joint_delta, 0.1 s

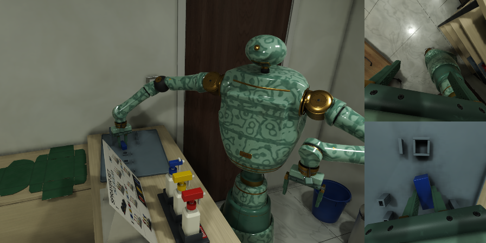R joints 34 83 -71 53 130 -64 -85, 256 -721 874, 0 0 -100, 90 -44 0, 27. L joints 45 74 -60 143 102 -108 101, 269 282 991, 0 0 -100, 0 -100 0, 110. Torso joints 410. Base. Camera 1215 376 1694, -74 -52 -42, -58 82 1

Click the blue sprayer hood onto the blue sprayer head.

R503513503514499492509473 L500501500500500501499500 B500500500
